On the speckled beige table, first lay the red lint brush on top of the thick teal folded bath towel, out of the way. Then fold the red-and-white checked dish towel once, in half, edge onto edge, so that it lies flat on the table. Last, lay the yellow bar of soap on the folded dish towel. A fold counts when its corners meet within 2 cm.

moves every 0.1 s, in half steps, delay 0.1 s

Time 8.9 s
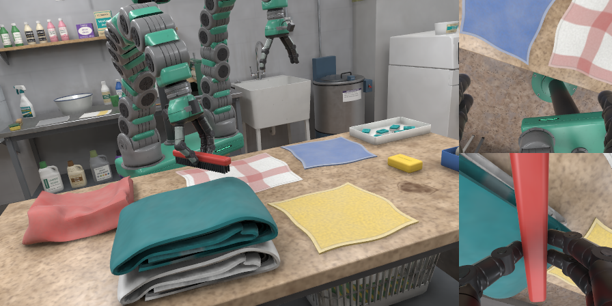C519 R472569445518598487565499576019t500481645i512517647m488517647e429490508 L541532572500600500415500447126t500575645i512426647m488426647e503461621

R470506398497530503500
R483522410496522501500e524550441
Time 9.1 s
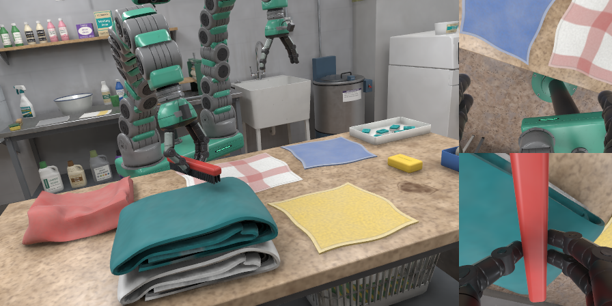C519 R467569431515598485575499566019t500481645i512517647m488517647e434499498 L541532572500600500415500447126t500575645i512426647m488426647e502461621

R497538427496514501500
R503546453497508500500
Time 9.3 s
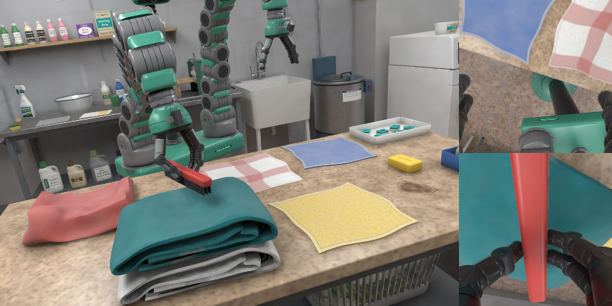C519 R466571423514598483579499562019t500481645i512517647m488517647e435502495 L541532571500600500415500447126t500575645i512426647m488426647e502461621

R505542475 L500500500
R502522490
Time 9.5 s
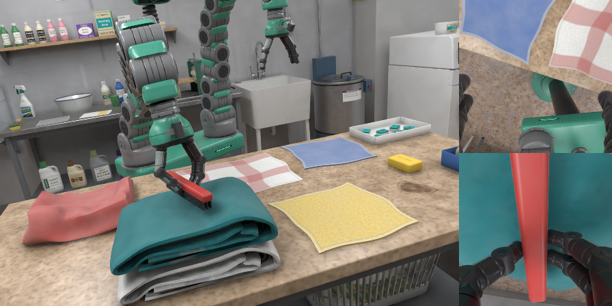C519 R466576418513598483581500559019t500481645i512517647m488517647e437507490 L541532572500600500415500447126t500575645i512426647m488426647e503461621

L500500500
R502508499
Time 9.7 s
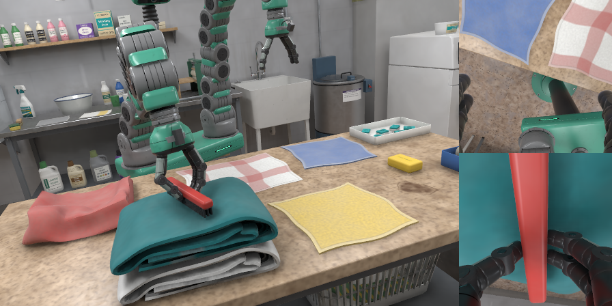C519 R466577417514597482581500559019t500481645i512517646m488517646e437508490 L541532571500600500415500447126t500575645i512426647m488426647e503461621

hold
hold
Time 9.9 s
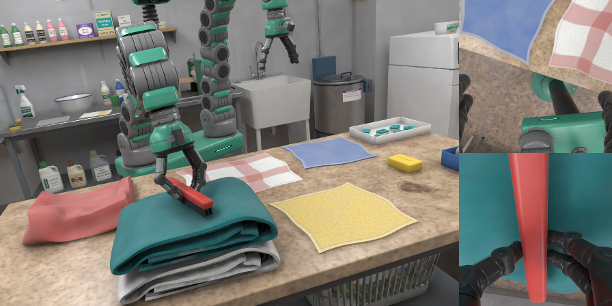C519 R467577417514597481581500559019t500481645i512517646m488517646e437508490 L541532572500600500415500447126t500575645i512426647m488426647e503461621

R500506500
R500504500t500511497i500490497m500490497
R502502499t500504499i500497499m500497499
Rt500499500i500501500m500501500
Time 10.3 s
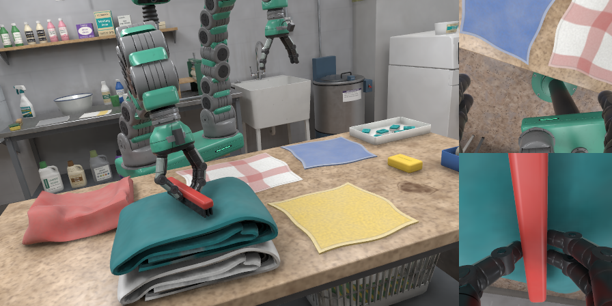C519 R467577417514597481581500559019t500481645i512517646m488517647e437508490 L541532572500600500415500447126t500575645i512426647m488426647e503461621

hold
Rt500499500i500502500m500502500
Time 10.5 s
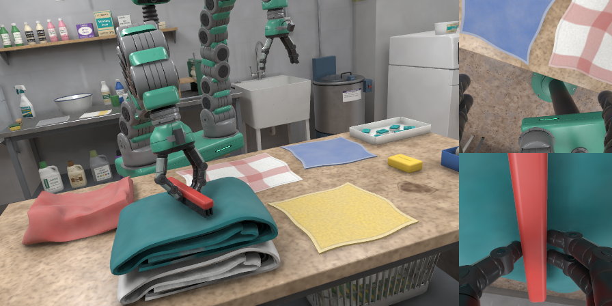C519 R467577417514597481581500559022t500479645i512518647m488518647e438508490 L541532572500600500415500447126t500575645i512426647m488426647e503461621

Rt500498500i500502500m500502500
Rt500494500i500507500m500507500
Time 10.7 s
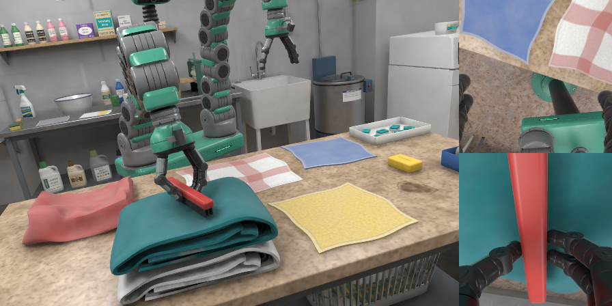C519 R467578417514597481581500559023t500479645i512519647m488519647e438509490 L541532572500600500415500447126t500575645i512426647m488426647e503461621

Rt500492500i500508500m500508500
Rt500495500
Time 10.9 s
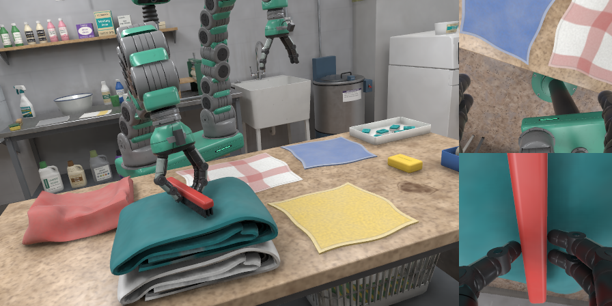C519 R467578417514597481581500559030t500475645i512522647m488522647e438509489 L541532572500600500415500447126t500575645i512426647m488426647e503461621

hold
hold
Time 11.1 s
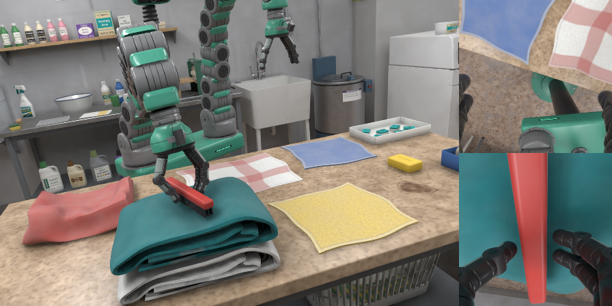C519 R467578417514597481581500559038t500472645i512527647m488527647e438509490 L541532572500600500415500447126t500575645i512426647m488426647e503461621

hold
R498472501t500497500i500503500m500503500 L498516491500512500500t500497500i500503500m500503500
R497442505t500492500i500508500m500508500 L494530484500526500500t500492500i500509500m500509500
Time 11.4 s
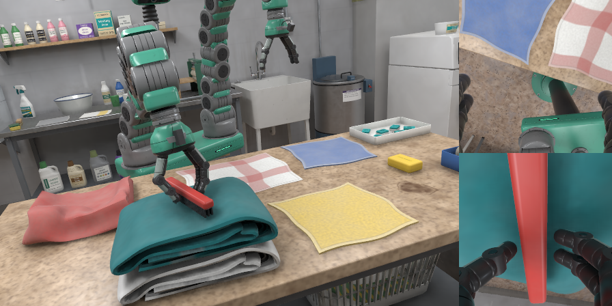C519 R467578417514597481581500559038t500472645i512527647m488527647e438509490 L541532572500600500415500447126t500575645i512426647m488426647e503461621

R496434517501506502500t500487500i500513500m500513500 L495536481500532500500t500488500i500512500m500512500
R494444534504514502500t500490500 L495536481499530498500t500489500i500511500m500511500
